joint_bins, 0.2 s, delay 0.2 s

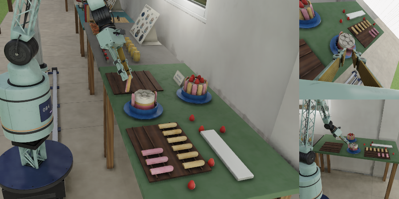R joints -16 14 143 -99 33 122, 620 -19 159, 54 -40 -74, -31 -91 27, 25. Torso joints 15. Base. Camera 1003 -1291 743, -17 86 -47, 97 23 7

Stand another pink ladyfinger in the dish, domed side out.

133 128 126 122 119 145 33 128 128 128 128
